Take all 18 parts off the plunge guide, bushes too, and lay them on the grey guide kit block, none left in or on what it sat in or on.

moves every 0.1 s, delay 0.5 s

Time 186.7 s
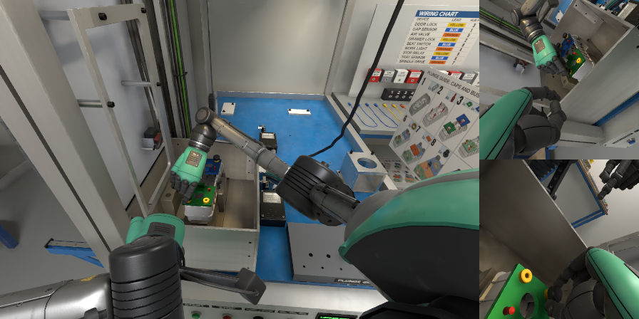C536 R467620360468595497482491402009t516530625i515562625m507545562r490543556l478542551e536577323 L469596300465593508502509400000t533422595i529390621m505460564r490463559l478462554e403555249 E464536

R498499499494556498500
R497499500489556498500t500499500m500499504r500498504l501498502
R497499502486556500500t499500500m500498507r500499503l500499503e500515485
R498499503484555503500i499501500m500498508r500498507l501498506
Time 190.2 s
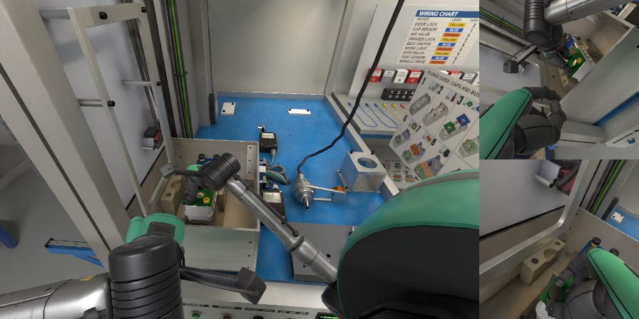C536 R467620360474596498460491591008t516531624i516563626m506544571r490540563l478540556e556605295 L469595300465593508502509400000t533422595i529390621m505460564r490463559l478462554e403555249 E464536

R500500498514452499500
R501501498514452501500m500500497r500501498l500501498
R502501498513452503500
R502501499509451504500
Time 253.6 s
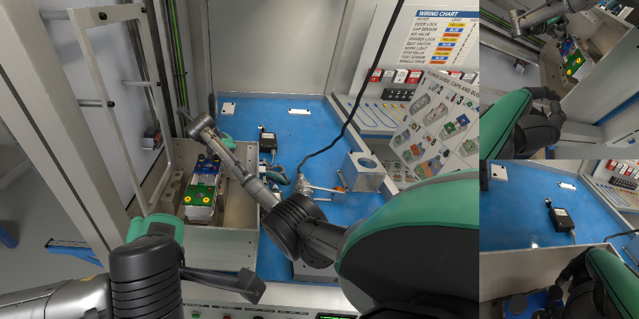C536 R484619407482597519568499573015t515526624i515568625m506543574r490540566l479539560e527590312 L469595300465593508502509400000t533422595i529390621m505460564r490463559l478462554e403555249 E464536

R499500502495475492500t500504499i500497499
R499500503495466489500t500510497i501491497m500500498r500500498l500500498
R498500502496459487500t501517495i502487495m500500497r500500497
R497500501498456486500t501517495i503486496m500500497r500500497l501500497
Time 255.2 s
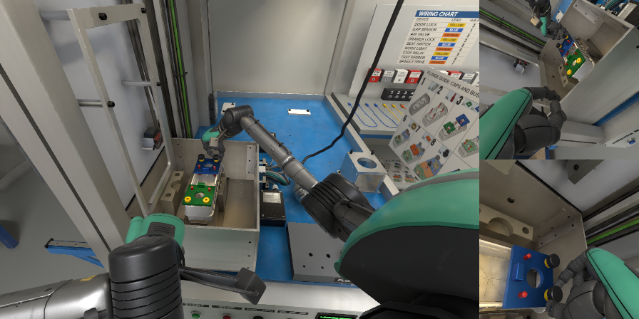C536 R484619408508598520407499538008t515531624i515563625m506544565r490541558l479540553e546582321 L469595300465593508502509400000t533422595i529390621m505460564r490463559l478462554e403555249 E464536

Rr500502499
hold
R499500499500499500500
hold
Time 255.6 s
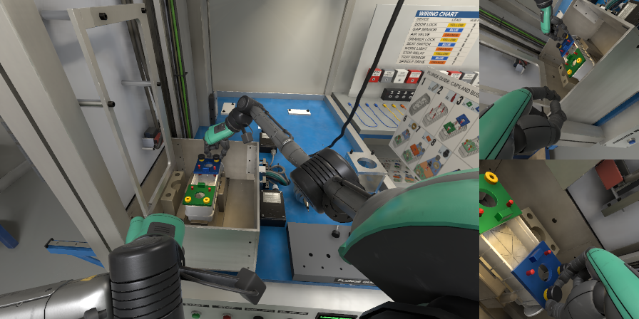C536 R484620408494597523402498481008t516530624i515563625m507545563r490542557l478541551e538570327 L469595300465593508502509400000t533422595i529390621m505460564r490463559l478462554e403555249 E464536

hold
R499499499500504499500t500512497i502490497
R498498499499510499500t500504499i501497499
R498498499499521500500t500499500i500501500
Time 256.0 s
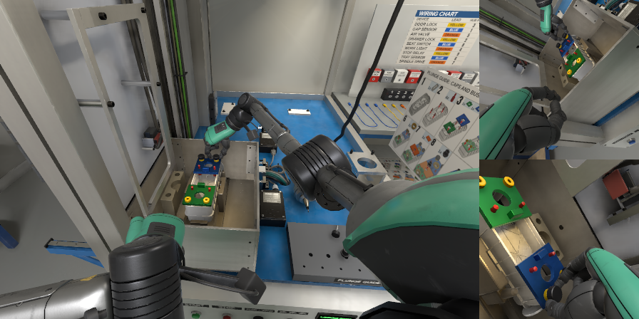C536 R484619408493597523403498476009t516530624i515563625m507545562r490543556l478542551e536568328 L469595300465593508502509400000t533422595i529390621m505460564r490463559l478462554e403555249 E464536

R498499500499533500500i499502500
R499499500498543500500t501499500i499503500
R499499500498549500500t501499500i500503500
R498500500498552501500t501498500i500502500
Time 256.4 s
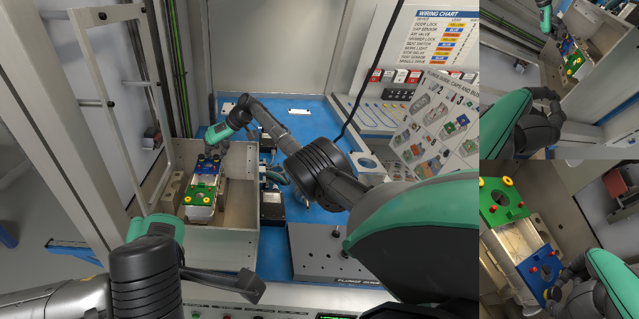C536 R484619407495597523402499482009t516529625i516563625m507545562r490543556l478542551e538570327 L469595300465593508502509400000t533422595i529390621m505460564r490463559l478462554e403555249 E464536

R499500501497553503500m500499503r500498502l500499501
R500500502496554506500t500499499m500499506r500499504l501497503
R502500503495554509500t499500499i500501500m500500507r500498507l501498505
R503500502496553512500t499500500m500500506l500499503
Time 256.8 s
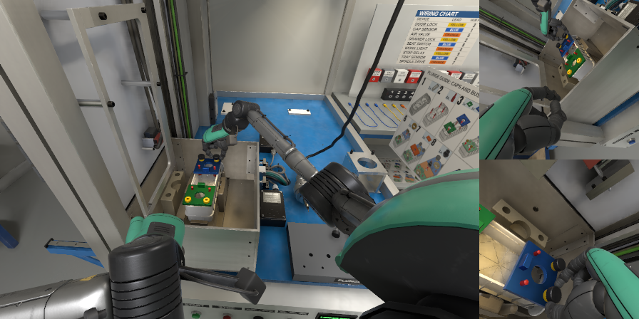C536 R484619407508598519409500541013t516527625i515566625m507545562r490543556l478542551e547582321 L469595300465593508502509400000t533422595i529390621m505460564r490463559l478462554e403555249 E464536

R503500500498552514500m500501504r500500504l500500502
R504501499501552515500m500500502r500500502l500500502
R504501498503551515500m500500502r500500502
R503501497505543513500l501500502
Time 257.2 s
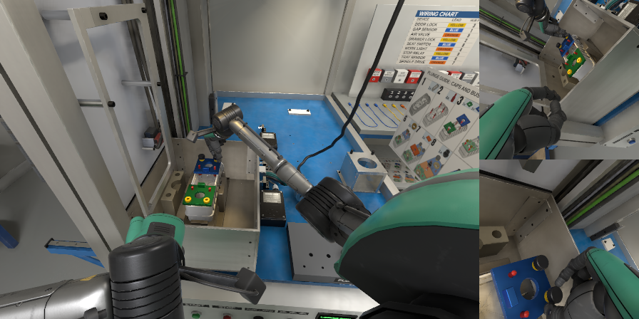C536 R484619407508600505466498594014t516526624i515567625m507544568r490542560l479539554e542586318 L469595300465593508502509400000t533422595i529390621m505460564r490463559l478462554e403555249 E464536

R501501497506533509500m500500502r500500502
R501502498503519505500r500499501l500500502
R501501499501507501500
Rl500500501
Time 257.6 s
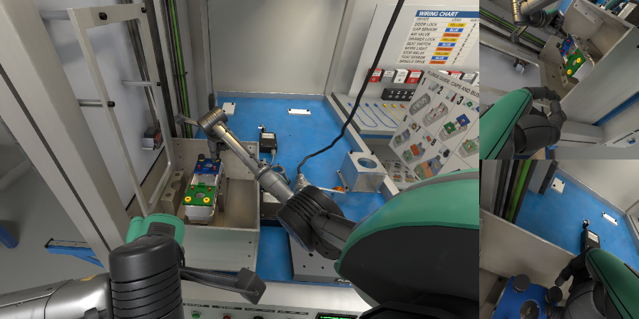C536 R484619407487599508541498591015t515526625i515568625m507544572r490541564l478539557e532589315 L469595300465593508502509400000t533422595i529390621m505460564r490463559l478462554e403555249 E464536

hold
Rt500503500i500499500
R499500500500499500500t500506500i500496500
R499500500499498500500
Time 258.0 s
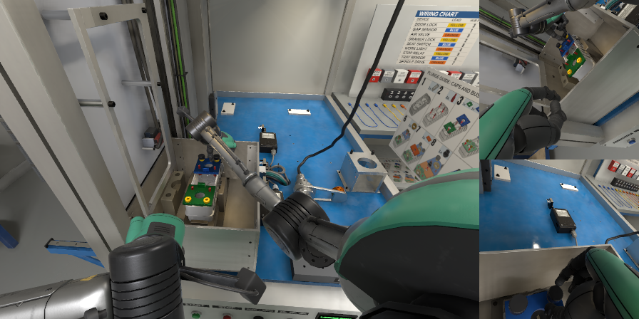C536 R485619407482597519568498573015t515526625i515568625m507544573r490540566l478539559e528590313 L469595300465593508502509400000t533422595i529390621m505460564r490463559l478462554e403555249 E464536

R500500500499496499500t500505500i500496500
R501499501499493498500t500502499i500498499
R500500501497486496500t500508497i501493498m500500499r500500499l500500499
R500500502495477492500t501514495i502488496m500500497r500500497l501500497e513496507
R499499503495467489500t500516495i502486496
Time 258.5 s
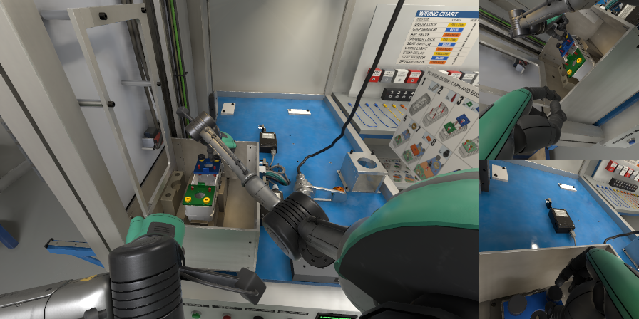C536 R484619407482597519567498574011t515529625i515566625m507544573r490540566l479539560e528589313 L469595300465593508502509400000t533422595i529390621m505460564r490463559l478462554e403555249 E464536

R499499502496459487500m500500497r500500497l501501497
R498499502498456486500m500500497r500500497l501501497
R498500501500455486500m500500497
R498500500502455488500m500500497r500500497l500500498
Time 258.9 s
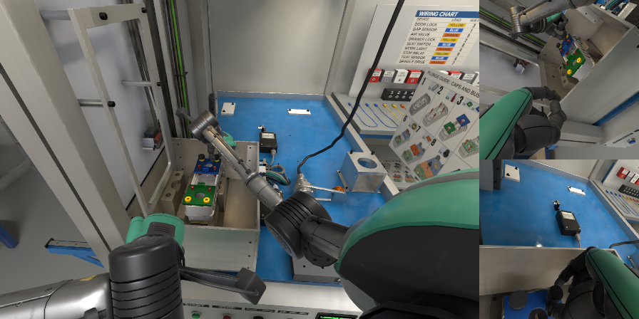C536 R484619407485598512554498584008t516531624i515564625m507544573r490540565l478539559e531589314 L469595300465593508502509400000t533422595i529390621m505460564r490463559l478462554e403555249 E464536

R498500499504454490500
R499500499505454492500m500500497r500501497l500500498
R500500498505454495500
R500500499504453497500m500500497l500501498
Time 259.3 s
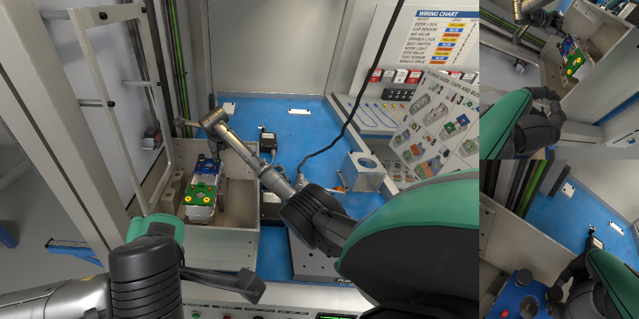C536 R484619408502600502496498600008t516531624i515563625m507544569r490540561l479540555e538587317 L469595300465593508502509400000t533422595i529390621m505460564r490463559l478462554e403555249 E464536

R501500499503453499500m500501498r499501499
R501500499502453500500
R501500500502453501500
R500500500502460501500r500501499l500501499
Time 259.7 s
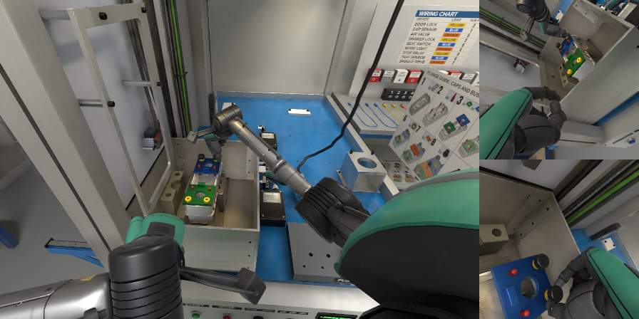C536 R484619408512598512434499575008t516531624i515563625m507544566r490540558l479540553e546584319 L469595300465593508502509400000t533422595i529390621m505460564r490463559l478462554e403555249 E464536

R500500499502469501500
R499500499501481500500
hold
hold
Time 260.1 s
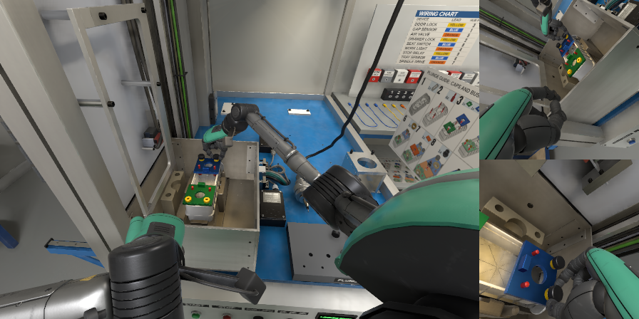C536 R484619408502598522401499514008t516532624i515564625m507545563r490541557l478541551e544577324 L469595300465593508502509400000t533422595i529390621m505460564r490463559l478462554e403555249 E464536

hold
R498499499499504500500t499508498i501492498
R498498499499509500500t500501500i500499500
R498498499499521500500t500499500i500501500
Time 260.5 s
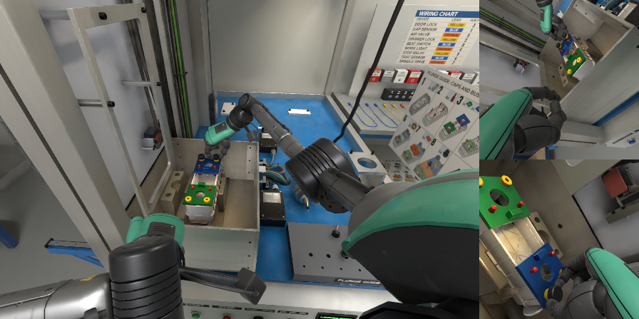C536 R484619408493597523403499476008t516531624i515564625m507545563r490542556l478542551e537568328 L469595300465593508502509400000t533422595i529390621m505460564r490463559l478462554e403555249 E464536

R498499499499533500500i500502500
R498499499499542500500t501500499i500503500
R498499500498549501500i500502500
R498499501497552502500
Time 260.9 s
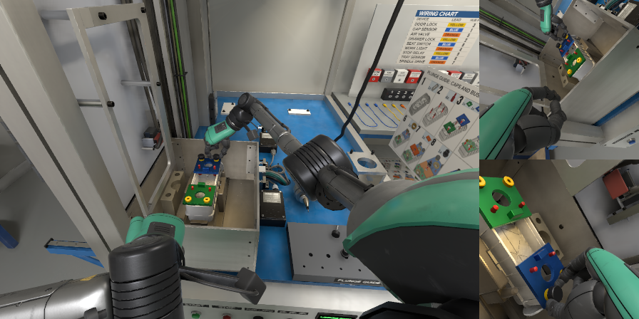C536 R484619407494597523402499480009t515530624i515563625m507545563r490542556l478542550e539570327 L469595300465593508502509400000t533422595i529390621m505460564r490463559l478462554e403555249 E464536

R499500502497554503500i500499500
R500500502495554506500t500498500m500499502r500499502l500499501
R501500502494553509500m500499503l500499502
R503500502495553512500i500501500m500499504r500500503l501499503
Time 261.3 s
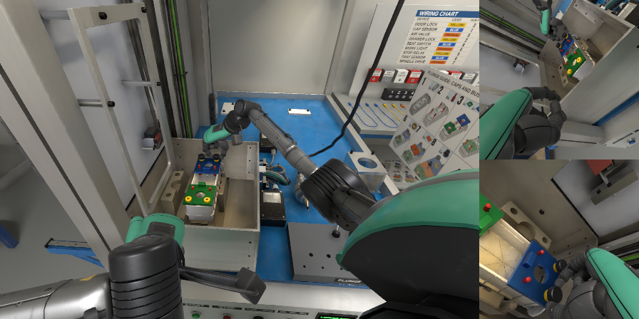C536 R484619407506598521405499531012t515528624i515566625m507545563r490542556l478542550e548581321 L469595300465593508502509400000t533422595i529390621m505460564r490463559l478462554e403555249 E464536

R503500501498553514500m500500502r500500502l501500501
R504500499501553515500m500500502r500500502l500500502
R503500497504551516500m499500502r500498503l500500503
R502501497505543513500r500499505
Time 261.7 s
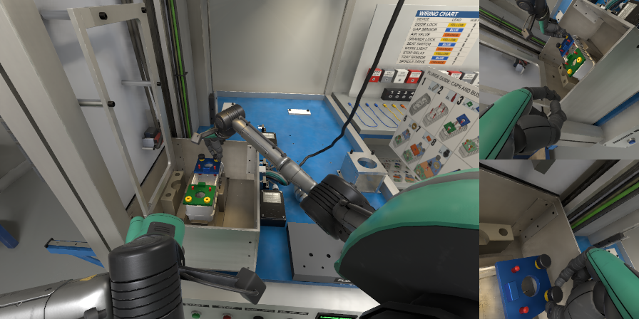C536 R484619407509599506456498590013t516528624i515566625m507544564r490541557l478541551e543585319 L469595300465593508502509400000t533422595i529390621m505460564r490463559l478462554e403555249 E464536

R502501497505533509500m500500502l500500503
R501501498504519505500m500500502r500501503
Rm500500502r500500502l500500502
Rm500500502
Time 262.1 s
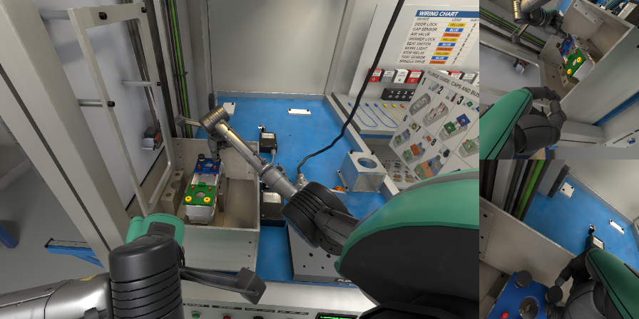C536 R484619407486599508541498591014t516527624i515567625m507544568r490541560l478540554e533588315 L469595300465593508502509400000t533422595i529390621m505460564r490463559l478462554e403555249 E464536

Rm500500502
Rt499500500i500499500m500500504l501499502
R500500501499499499500t500503500i500496500
hold
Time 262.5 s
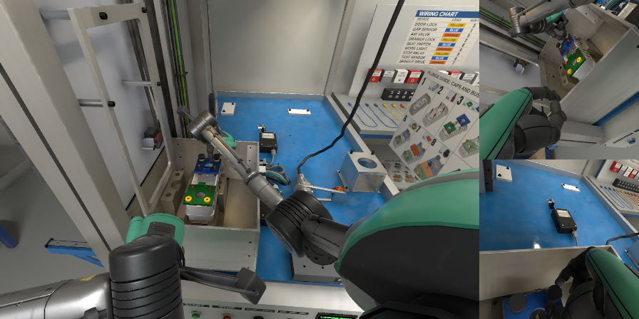C536 R484619407481596519568499574014t516527624i515567625m506544570r490541565l478540557e529589313 L469595300465593508502509400000t533422595i529390621m505460564r490463559l478462554e403555249 E464536

R500499501499497498500i500496500
R500499501499493497500t500503500i500501500
R500499502497485495500i501496499m500500499l500500499
R500500502495476493500t500509498i501490497m500500497r500500498l500500497
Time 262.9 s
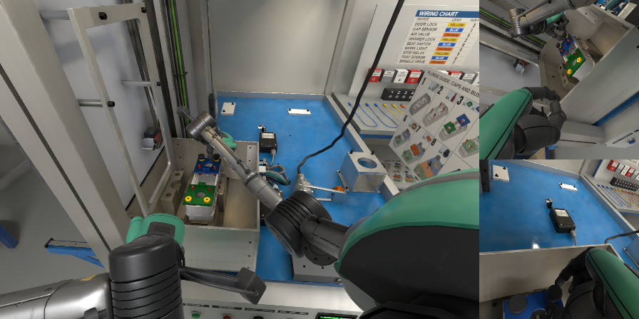C536 R484619407482597518567499574013t515527624i515566625m506543574r490540566l479540560e529589314 L469595300465593508502509400000t533422595i529390621m505460564r490463559l478462554e403555249 E464536

R499499502495467490500t501514496i502485495r500500497
R498500502496460487500i502487496m500500497r500500497l501500497
R498500501498456486500t500515496i502486496m500500497r500500497l501501498e521494509
R498500501500455486500m500500497r500500497l501501498
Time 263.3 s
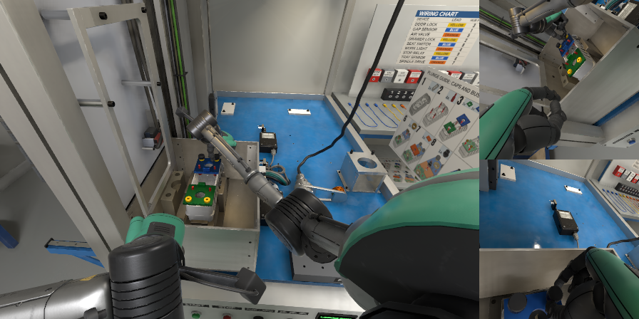C536 R484619408485598513558498582010t516529624i516565625m506544574r490540566l479539560e530588315 L469595300465593508502509400000t533422595i529390621m505460564r490463559l478462554e403555249 E464536

R499500500502455488500m500500497r500500497l500500498
R499501499503455489500m500500497r500500497l500500498
R500501499505454492500
R501501499505453495500m500500497r500501498l500501498
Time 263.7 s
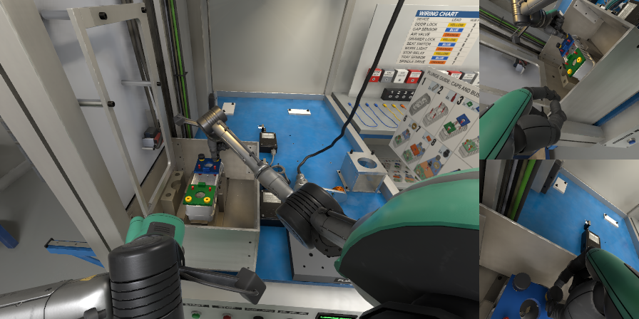C536 R484619408499600502504498600008t516530624i515562625m507544570r490540562l479540556e537586318 L469595300465593508502509400000t533422595i529390621m505460564r490463559l478462554e403555249 E464536

R502501499504453497500
R502501499502453499500m500500497r500501498l500501498
R502501500502453500500
R502501500502454500500
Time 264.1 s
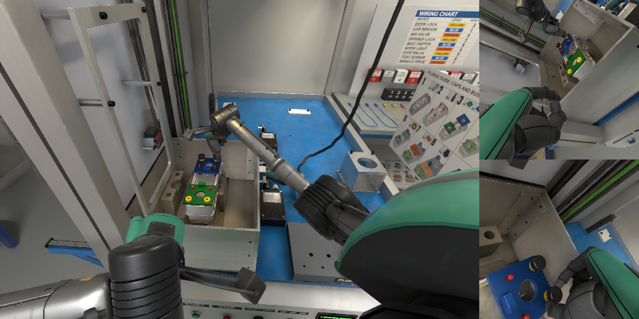C536 R484619408513599511440499580008t516530624i515562625m507544567r490540559l479540554e545584320 L469595300465593508502509400000t533422595i529390621m505460564r490463559l478462554e403555249 E464536

R502501500501460501500t499514495m500501499r499502499
R502501500501468501500
R501501500501481501500
hold
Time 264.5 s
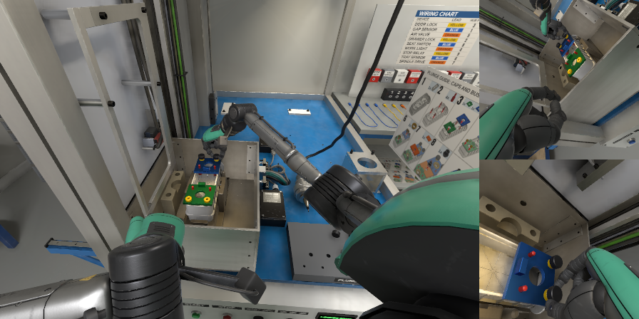C536 R484619408503597522401500514008t517531624i515563625m507544563r490541557l478542551e547579323 L469595300465593508502509400000t533422595i529390621m505460564r490463559l478462554e403555249 E464536

hold
hold
R499499499500504499500t499508498i501492498
R498498499500510499500t500501500i500499500
